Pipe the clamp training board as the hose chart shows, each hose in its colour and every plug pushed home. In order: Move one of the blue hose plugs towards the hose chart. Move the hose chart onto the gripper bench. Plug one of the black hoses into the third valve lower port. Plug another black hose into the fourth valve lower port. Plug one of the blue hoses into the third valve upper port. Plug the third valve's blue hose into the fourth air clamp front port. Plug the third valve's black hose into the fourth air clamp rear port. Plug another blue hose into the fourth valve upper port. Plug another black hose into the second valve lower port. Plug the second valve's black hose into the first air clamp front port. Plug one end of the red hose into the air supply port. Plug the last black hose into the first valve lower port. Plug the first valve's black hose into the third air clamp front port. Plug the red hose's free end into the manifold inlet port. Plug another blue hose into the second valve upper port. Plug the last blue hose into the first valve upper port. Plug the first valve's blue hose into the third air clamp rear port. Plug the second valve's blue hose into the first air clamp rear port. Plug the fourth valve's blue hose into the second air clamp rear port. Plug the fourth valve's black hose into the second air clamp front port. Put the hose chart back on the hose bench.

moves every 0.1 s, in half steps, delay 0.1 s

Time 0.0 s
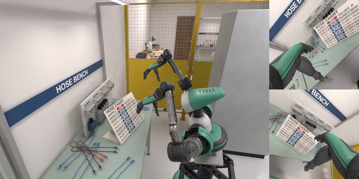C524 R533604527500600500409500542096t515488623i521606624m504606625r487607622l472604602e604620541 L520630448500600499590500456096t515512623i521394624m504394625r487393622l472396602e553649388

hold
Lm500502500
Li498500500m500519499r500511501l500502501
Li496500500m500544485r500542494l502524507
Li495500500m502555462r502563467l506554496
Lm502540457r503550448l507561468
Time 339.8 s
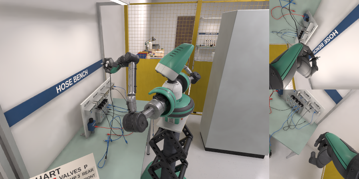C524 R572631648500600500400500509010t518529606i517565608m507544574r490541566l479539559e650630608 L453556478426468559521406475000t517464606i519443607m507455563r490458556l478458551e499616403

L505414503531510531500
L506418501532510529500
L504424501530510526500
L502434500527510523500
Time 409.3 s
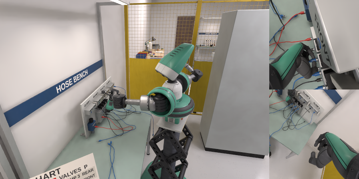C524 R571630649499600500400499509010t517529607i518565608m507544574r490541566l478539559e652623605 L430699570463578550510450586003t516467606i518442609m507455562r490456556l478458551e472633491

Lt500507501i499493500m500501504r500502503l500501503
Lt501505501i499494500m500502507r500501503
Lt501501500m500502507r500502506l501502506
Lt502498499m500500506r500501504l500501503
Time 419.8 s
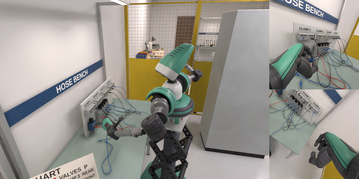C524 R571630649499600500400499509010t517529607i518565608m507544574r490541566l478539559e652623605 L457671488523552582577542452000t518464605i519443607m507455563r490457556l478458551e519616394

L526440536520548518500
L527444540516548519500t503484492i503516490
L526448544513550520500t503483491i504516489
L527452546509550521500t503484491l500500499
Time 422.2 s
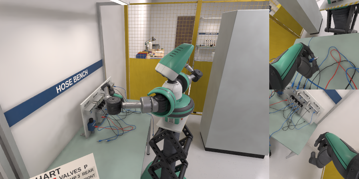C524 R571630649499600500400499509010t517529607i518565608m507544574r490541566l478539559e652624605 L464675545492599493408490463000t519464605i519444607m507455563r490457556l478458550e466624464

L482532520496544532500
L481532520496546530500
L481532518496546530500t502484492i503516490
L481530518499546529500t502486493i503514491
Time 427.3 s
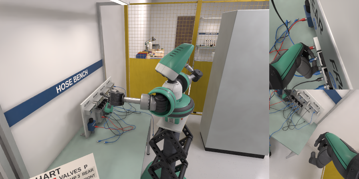C524 R572630649499600500400499509010t517529607i518565608m507544574r490541566l478539559e652623605 L428700560464578550512451586000t518464605i519443607m507455563r490457555l478458550e468624483

L495496497t504481488i504518488
hold
hold
hold
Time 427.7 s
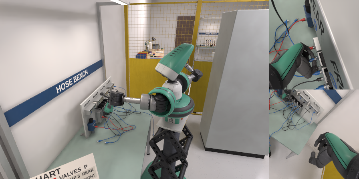C524 R571630649499600500400499509010t517529607i518565608m507544574r490541566l478539559e652623605 L428700560463578551513450586000t517464605i519443607m507455563r490457555l478458550e468624482

hold
hold
L490496498
L485496500
hold
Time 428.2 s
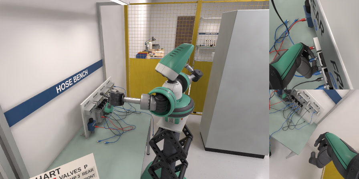C524 R572630649499600500400499509010t517529607i518565608m507544574r490541566l478539559e652623605 L427700560463578551513450586000t517464605i519443607m507455563r490457555l478458550e468624483

hold
hold
L488496497
L486496498
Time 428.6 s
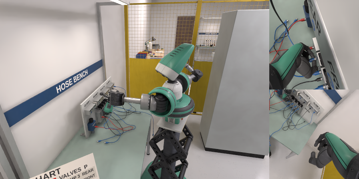C524 R572630649499600500400499509010t517529607i518565608m507544574r490541566l478539559e652623605 L427700560463578551513450586000t517464605i519443607m507455563r490457555l478458550e468624483

L482496499
L480496499
L477496500
L479496501
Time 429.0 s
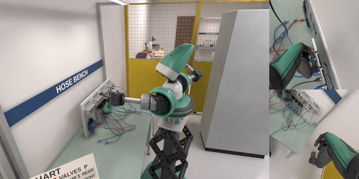C524 R572630649499600500400499509010t517529607i518565608m507544574r490541566l478539559e652623605 L426700560463578551513450586000t517464605i519443607m507455563r490457555l478458550e469624483

L479496501
L482496499
L486496498t504482489i504519488
L493496496
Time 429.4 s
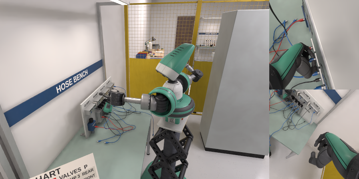C524 R572630649499600500400499509010t517529607i518565608m507544574r490541566l478539559e652623605 L426700560463578551513450586000t516464605i519443607m507455563r490457555l478458550e469625484

L499496496
L501496494
L501496494
L501496496
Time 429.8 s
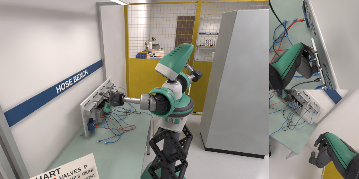C524 R571630649499600500400499509010t517529607i518565608m507544574r490541566l478539559e652623605 L426700560463578551513450586000t517464606i519444608m507455563r490457555l478458550e468624483

hold
hold
L500498498
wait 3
Lt502488493i503512493
Lt500498499i500503499
Lt500501500i500499500
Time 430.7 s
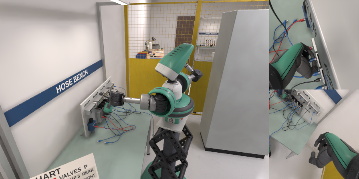C524 R571630649499600500400499509010t517529607i518565608m507544574r490541566l478539559e652623605 L426700560463578551513450586000t517464606i518444608m507455563r490457555l478458550e468624483

Lt500501500i500499500
Lt500502499i500498499
Lt500502499i500498499
Lt500507501i499493499m500501503r500502502l501501502
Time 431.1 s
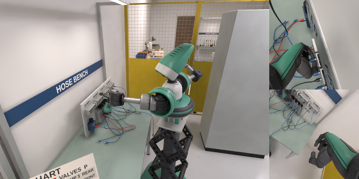C524 R571630649499600500400499509010t517529607i518565608m507544574r490541566l478539559e652623605 L426700560463578551513450586004t517467606i518441608m507455563r490457555l478458550e468624483

Lt500505501m500501506r500501503l501502505
Lt501502500i500496500m500500506r500502507l500501504
Li500499500m500500506l500501506
L505496497m500500505r500501503
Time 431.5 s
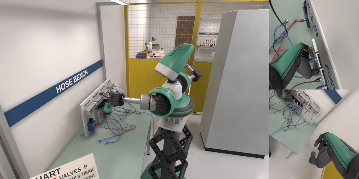C524 R571630649499600500400499509010t517529607i518565608m507544574r490541566l478539559e652623605 L426700560463578551513450586011t517472606i518435607m507456569r490459561l478460554e468624483

L516484487m499501504r500500502l501501504
L526474478503494497500r500500502
L529472476508482492500
L531476475514468485500m500500501r500500502
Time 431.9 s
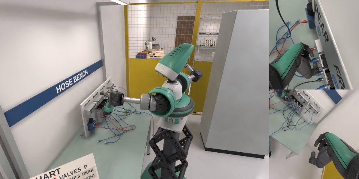C524 R571630649499600500400499509010t517529607i518565608m507544574r490541566l478539559e652623605 L430697557462578551509449585010t518471606i518435607m506457574r490460564l479461559e467621478

L534474472519458482500
L539472467521452481500
L541466461521448481500
L542464457522448479500
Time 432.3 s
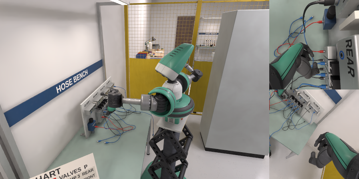C524 R571630649499600500400499509010t517529607i518565608m507544574r490541566l478539559e652623605 L437691551456576549478438576010t518471606i518435607m506457574r490460565l479461559e466620468

L543460453521448481500
L541460451519446480500
L540460448519446480500
L540460448518446480500
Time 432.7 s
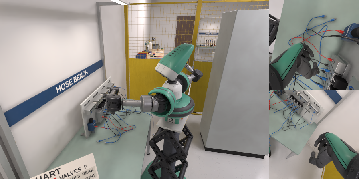C524 R571630649499600500400499509010t517529607i518565608m507544574r490541566l478539559e652623605 L446683541449575542445434551010t518471606i518435607m506457574r490460565l479461559e467619454

L539458446518446480500e515490425
L537458443517446482500e520490422
L536456441517446482500e525490426
L534454440515444481500
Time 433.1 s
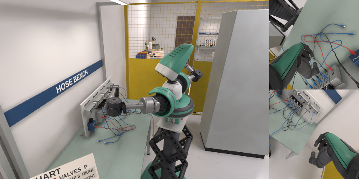C524 R571630649499600500400499509010t517529607i518565608m507544574r490541566l478539559e652624605 L454675529445577532423438518010t518471606i518435607m506457574r490460565l479461559e470618439

L532454440515444481500
L528458437513446481500
L525454436513446481500
L521454433513444481500
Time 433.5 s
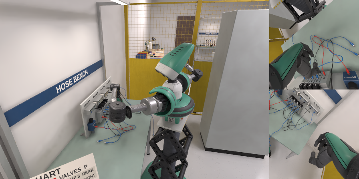C524 R571630649499600500400499509010t517529607i518565608m507544574r490541566l478539559e653623605 L460666516446582518416449480010t518471606i518435607m506457574r490460565l479461559e478617423

L518454430513444483500
L514454427513444483500
L512454427513444483500
L508454428513444483500
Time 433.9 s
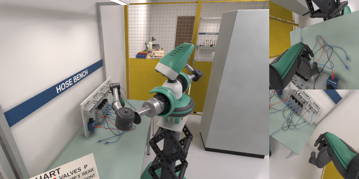C524 R571630649499600500400499509010t517529607i518565608m507544574r490541566l478539559e653623605 L464656502451587506426463443010t518471606i518435607m506457574r490460565l479461559e491619408

L504452429513446483500e566522451
L500450428511446482500e563524456
L496452427511444482500e559524463
L488454427511444482500e557520471
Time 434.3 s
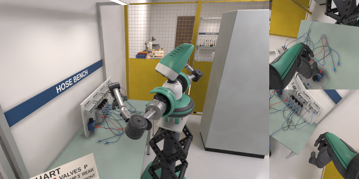C524 R571630649499600500400499509010t517529607i518565608m507544574r490541566l478539559e652624605 L465647487462592497450477416010t518471606i518435607m506457574r490460565l479461559e505624399

L483458428513444483500e551520478
L479460429512444485500e544520482
L475462430510444484500
L473468429510444484500
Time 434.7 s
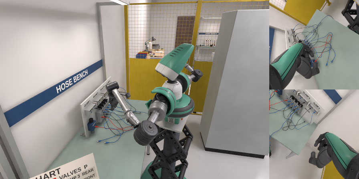C524 R571630649499600500400499509010t517529607i518565608m507544574r490541566l478539559e652624605 L462638472475597494486490402010t518471606i518435607m506457574r490460565l479461559e515628395

L469472428512444485500
L466476430512444485500
L466478431510444484500e520508495
L467482436510448486500e513508497
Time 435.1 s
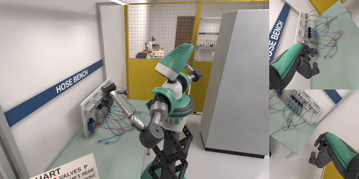C524 R571630649499600500400499509010t517529607i518565608m507544574r490541566l478539559e652623605 L456633457489599495525498403010t518471606i518435607m506457574r490460565l479461559e520629393

L469484443509454488500e509504498
L474490450506462491500
L478496455503476495500
L482500465500488498500
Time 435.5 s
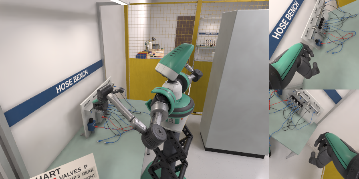C524 R571630649499600500400499509010t517529607i518565608m507544574r490541566l478539559e652623605 L450630446498600500553501415010t518471606i518435607m506457574r490460565l479461559e522630393

L491500479
L498500493
L500500500500500500500
hold
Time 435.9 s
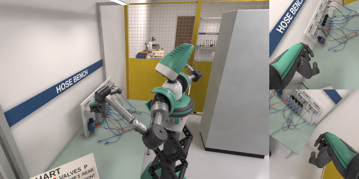C524 R571630649499600500400499509010t517529607i518565608m507544574r490541566l478539559e652623605 L448630442499600500555500417010t518471606i518435607m506457574r490460565l479461559e523630392

B500502502
B498509509
B495519519
B491529530
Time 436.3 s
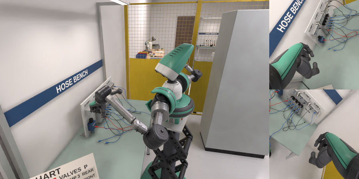C524 R567631647499600499400499507010t517529607i518565608m507544574r490541566l478539559e649623604 L449630437499600499557500418010t518471606i518435607m506457574r490460565l479461559e525629388

B489536537
B488539539
B489536537
B491530531
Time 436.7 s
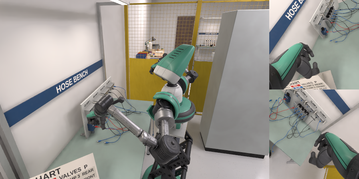C524 R549630627499600500400499496010t517529607i518565608m507544574r490541566l478539559e635623596 L454631407499600500566500425010t518471606i518435607m506457574r490460565l479461559e534630368

B494520521
B497510510
B499509510
B498518518
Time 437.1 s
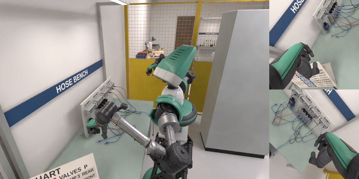C524 R542630622499600500400499492010t517529607i518565608m507544574r490541566l478539559e629623593 L457630397499600500569500428010t518471606i518435607m506457574r490460565l479461559e539630361

B496530529
B495537536
B495540540
B495538538
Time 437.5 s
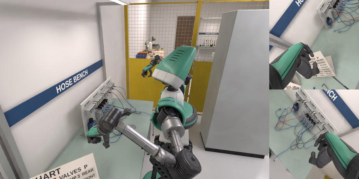C524 R526630604499600500402499482010t517529607i518565608m507544574r490541566l478540559e616623585 L463631372499600500576500435010t518471606i518435607m506457574r490460565l479461559e548630345

B496531531
B498520520
hold
hold
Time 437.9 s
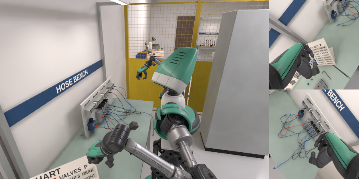C524 R516630592499600500403500476010t517529607i518565608m507544574r490541566l478540559e607623578 L468631357499600500580501439010t518471606i518435607m506457574r490460565l479461559e554630335

hold
hold
hold
hold
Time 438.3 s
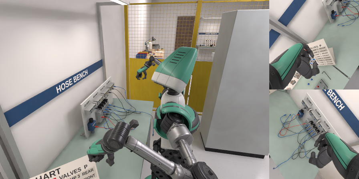C524 R516630593499600500403499476010t517529607i518565608m507544574r490541566l478540559e607623579 L468630358499600499580500439010t518471606i518435607m506457574r490460565l479461559e554630335

E489501
E465501
E431502
E397503
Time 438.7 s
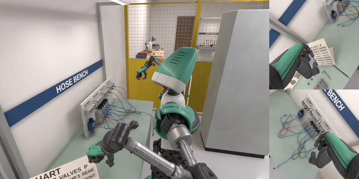C524 R516630593499600500403499476010t517529607i518565608m507544574r490541566l478539559e607623578 L468630358499600499580500439010t518471606i518435607m506457574r490460565l479461559e554630335

E370505
E356505
E355505
E369504
